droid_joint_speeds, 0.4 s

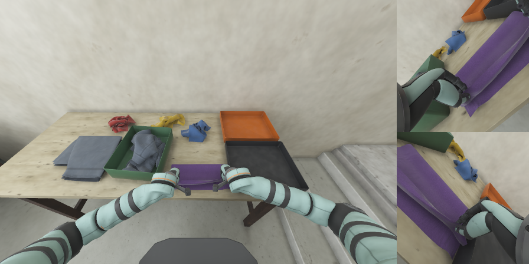R joints 33 40 -57 118 40 -96 98, 410 -117 837, 0 1 -100, 100 5 0, 0, tips 13 34 103, 18 45 105, 3 43 105. L joints 24 30 -50 119 36 -107 96, 391 100 838, -1 0 -100, -100 0 1, 0, tips 12 -35 103, 18 -45 105, 3 -43 104. Torso joints 293. Base. Head 0 40. Camera 115 0 1428, 71 0 -70, 0 -100 0

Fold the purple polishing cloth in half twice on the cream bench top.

[-0.06, 0.00, -0.04, 0.01, -0.09, 0.03, 0.01, 1.00, 0.000, 0.000, 0.000, 0.000, 0.000, 0.000, 0.000, 0.000, 0.000, -0.05, 0.01, -0.06, 0.02, -0.08, 0.05, 0.01, 1.00, 0.000, 0.000, 0.000, 0.000, 0.000, 0.000, 0.000, 0.000, 0.000, 0.000, 0.000, 0.000, 0.000, 0.00, 0.00]
